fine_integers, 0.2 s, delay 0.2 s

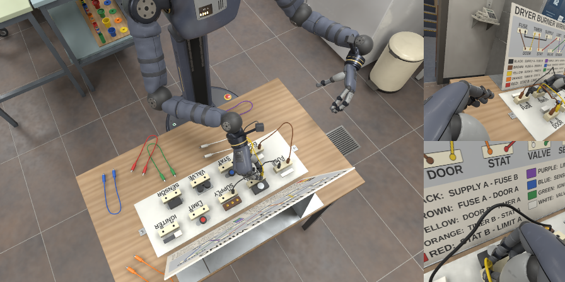R 642 -118 50, 42 44 -80, 71 -71 -2, 0, tips 16 36 124, 17 57 125, 7 45 63, -10 43 56, -22 42 51. L 538 236 140, -15 -79 -59, -96 25 -9, 96, tips 15 12 123, 21 -106 124, 4 -106 125, -13 -107 122, -28 -104 102. Camera 941 -442 1131, -42 20 -89, 51 86 -4
64210,-11814,4988,-25444,-10433,-8446,42,1557,3568,12413,1662,5704,12543,662,4517,6265,-975,4311,5583,-2173,4178,5111,53792,23573,14012,13801,-18747,8023,9600,1504,1197,12309,2109,-10565,12424,402,-10619,12530,-1254,-10691,12154,-2814,-10437,10222

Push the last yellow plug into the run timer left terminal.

64165,-11829,4060,-25478,-10421,-8343,0,1615,5020,11925,1848,4346,12050,661,4516,6250,-985,4341,5564,-2128,4137,5159,53903,23544,13973,13806,-18741,8012,9600,1502,1196,12309,2111,-10564,12424,402,-10618,12530,-1256,-10691,12154,-2815,-10436,10223
